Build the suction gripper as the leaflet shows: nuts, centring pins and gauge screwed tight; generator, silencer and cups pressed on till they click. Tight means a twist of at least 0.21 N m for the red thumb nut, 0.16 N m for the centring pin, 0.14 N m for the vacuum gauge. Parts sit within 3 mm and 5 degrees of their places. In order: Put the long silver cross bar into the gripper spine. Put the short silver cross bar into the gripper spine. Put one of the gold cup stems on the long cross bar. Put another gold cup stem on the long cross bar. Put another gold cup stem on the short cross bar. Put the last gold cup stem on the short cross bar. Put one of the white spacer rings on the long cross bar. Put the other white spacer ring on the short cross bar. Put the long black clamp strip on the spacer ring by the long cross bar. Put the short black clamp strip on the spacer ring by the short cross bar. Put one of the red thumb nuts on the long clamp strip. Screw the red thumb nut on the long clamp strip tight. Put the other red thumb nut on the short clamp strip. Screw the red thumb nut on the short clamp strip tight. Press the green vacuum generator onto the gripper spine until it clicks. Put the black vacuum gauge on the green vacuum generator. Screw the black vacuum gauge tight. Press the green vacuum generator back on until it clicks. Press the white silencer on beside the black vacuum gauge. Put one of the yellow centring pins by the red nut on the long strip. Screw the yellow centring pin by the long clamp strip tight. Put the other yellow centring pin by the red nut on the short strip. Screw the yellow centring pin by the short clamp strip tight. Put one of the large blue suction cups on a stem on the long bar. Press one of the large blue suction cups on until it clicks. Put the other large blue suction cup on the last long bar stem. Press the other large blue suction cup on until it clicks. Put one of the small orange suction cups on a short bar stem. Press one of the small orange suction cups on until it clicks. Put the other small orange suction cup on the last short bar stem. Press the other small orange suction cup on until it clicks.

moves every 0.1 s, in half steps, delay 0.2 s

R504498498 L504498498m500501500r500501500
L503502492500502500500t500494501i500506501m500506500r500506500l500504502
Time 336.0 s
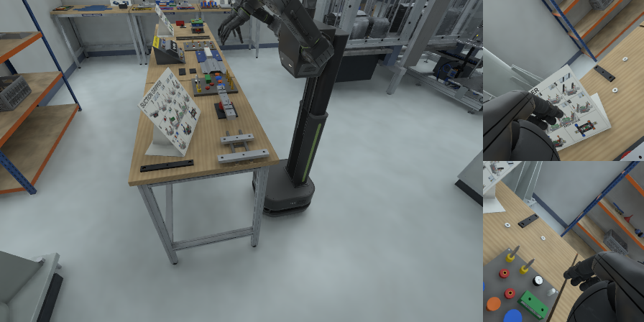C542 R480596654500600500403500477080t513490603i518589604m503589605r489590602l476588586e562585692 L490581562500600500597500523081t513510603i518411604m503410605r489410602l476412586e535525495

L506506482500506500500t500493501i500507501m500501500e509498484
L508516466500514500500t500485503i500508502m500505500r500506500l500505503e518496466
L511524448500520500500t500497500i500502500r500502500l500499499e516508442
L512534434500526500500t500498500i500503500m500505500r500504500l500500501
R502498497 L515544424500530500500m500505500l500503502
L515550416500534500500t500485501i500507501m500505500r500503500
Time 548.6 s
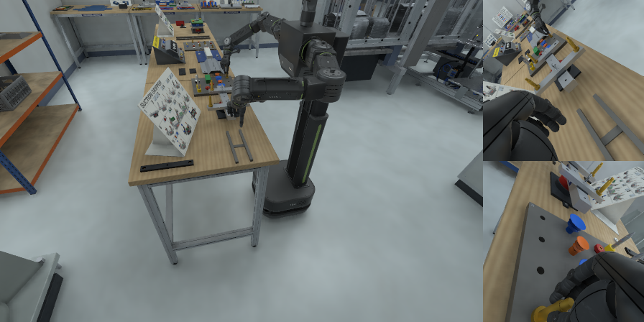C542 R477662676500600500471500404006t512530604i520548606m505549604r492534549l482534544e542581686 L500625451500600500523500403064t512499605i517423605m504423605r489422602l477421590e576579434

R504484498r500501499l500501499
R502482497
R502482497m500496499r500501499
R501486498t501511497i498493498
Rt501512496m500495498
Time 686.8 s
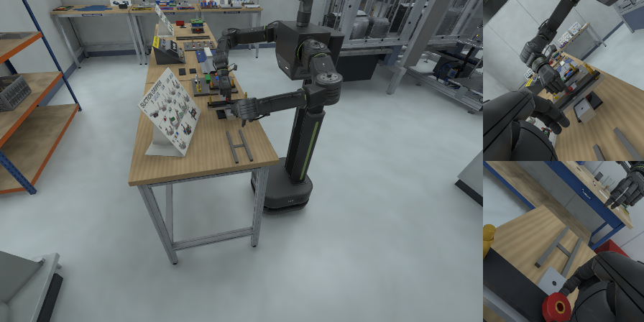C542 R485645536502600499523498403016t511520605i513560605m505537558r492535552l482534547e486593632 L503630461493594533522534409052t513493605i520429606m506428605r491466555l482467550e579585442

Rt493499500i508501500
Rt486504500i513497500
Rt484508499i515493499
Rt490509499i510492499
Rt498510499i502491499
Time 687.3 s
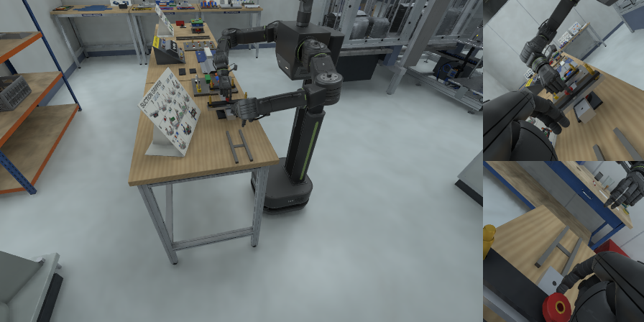C542 R485645536502600499523498403019t502518605i522561605m505537558r492535552l482534547e485593632 L503630461493594533522534409052t513493605i520429606m506428605r491466555l482467550e579585442

Rt506511500i495490499
Rt509511500i493489498
Rt509506500i494492498
Rt509506500
Rt510505499i494493497
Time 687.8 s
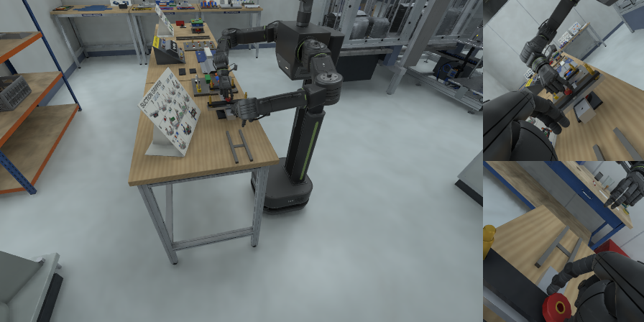C542 R485645536502600499523498403005t497527604i527553605m505537558r492535552l482534547e485593632 L503630461492594533522534409052t513493605i520429606m506428605r491466555l482467550e579585442

Rt511505499i493493497
Rt512505499i492493497
Rt512506498i492493497
Rt512507498i493492497
Rt511509498i495491498
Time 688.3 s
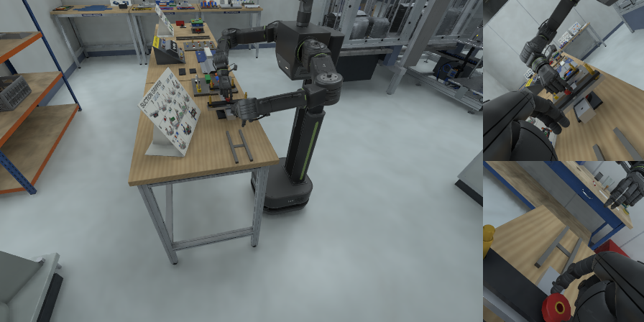C542 R485645536502600499523498403011t502524604i521557605m505537558r492535552l482534547e486593632 L503630461493594533522534409052t513493605i520429606m506428605r491466555l482467550e579585442

Ri496490498
Rt503498500i497501500
Rt502495500i499504500
Rt500495500
Rt495497500i505502500
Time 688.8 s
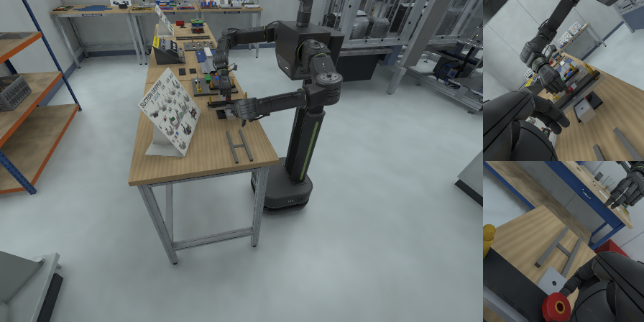C542 R485645536502600499523498403016t511520605i512560605m505537558r492535552l482534547e486593632 L503630461493594533522534409052t513493605i520429606m506428605r491466555l482467550e579585442

Rt488502500i511498500
Rt484506500i515494500
Rt487508499i513492500
Rt495509499i506491499
Rt504511500i498490499
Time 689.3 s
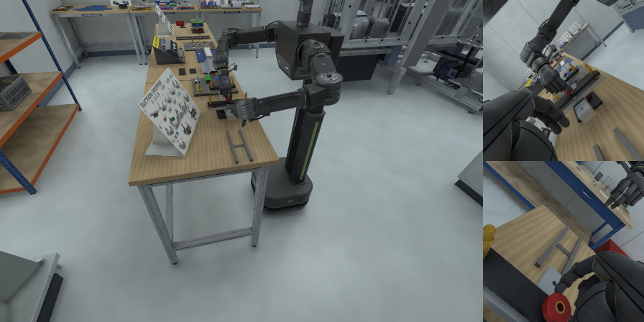C542 R485645536502600499523498403017t498519605i525560605m505537558r492535552l482534547e485593632 L503630461493594533522534409052t513493605i520429606m506428605r491466555l482467550e579585442

Rt508512500i493489497
Rt510507501
Rt509506500i494493498
R500500503t509506500
Rt510506499i493493497
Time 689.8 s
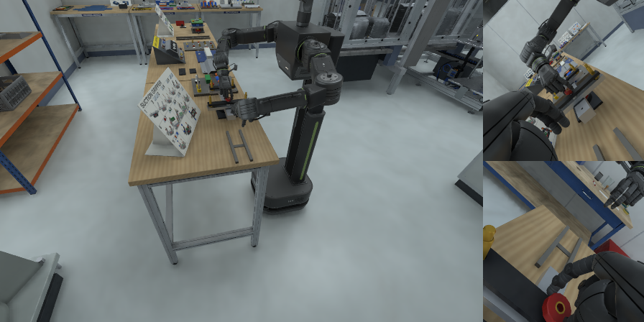C542 R485645536502600499523498403006t497527605i527553605m505537558r492535552l482534547e485593632 L503630461492594533522534409052t513493605i520429606m506428605r491466555l482467550e579585442

Rt511506499i493493497
Rt512506498i492493497
Rt512507498i493492497
Rt511508497i493491497
Rt510509497
